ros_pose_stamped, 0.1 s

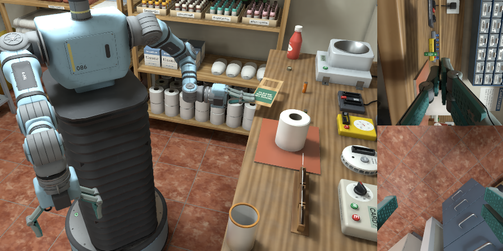R 552 -212 66, 0 0 -100, 0 100 0, 120. L 294 509 58, 63 78 -1, 0 1 100, 2. Camera 1110 -200 705, -71 39 -59, 47 88 1
right_pose: {position: {x: 0.5524, y: -0.2118, z: 0.0662}, orientation: {x: 0.000, y: -1.000, z: 0.001, w: 0.000}}
right_gripper: {position: 0.1200}
left_pose: {position: {x: 0.2944, y: 0.5089, z: 0.0580}, orientation: {x: 0.236, y: 0.669, z: 0.664, w: 0.236}}
left_gripper: {position: 0.0018}

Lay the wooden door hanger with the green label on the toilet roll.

right_pose: {position: {x: 0.5527, y: -0.2120, z: 0.0660}, orientation: {x: 0.000, y: -1.000, z: 0.000, w: 0.001}}
left_pose: {position: {x: 0.3298, y: 0.4814, z: 0.0916}, orientation: {x: 0.284, y: 0.647, z: 0.648, w: 0.284}}
left_gripper: {position: 0.0002}
